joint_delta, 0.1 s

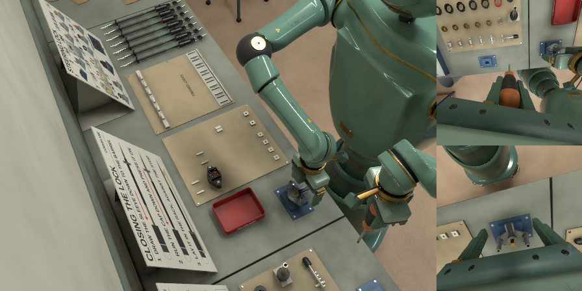R joints 99 -7 -113 95 -115 80 -99, 353 90 855, 1 0 -100, 2 100 0, 96. L joints 142 71 -115 129 149 -116 74, 358 309 1081, 0 0 -100, -34 -94 0, 29. Torso joints 304. Base. Camera 793 515 1919, -22 -52 -82, -89 45 -5

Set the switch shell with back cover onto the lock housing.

R501501501501502501499503 L500500500500501500500471 B500500500
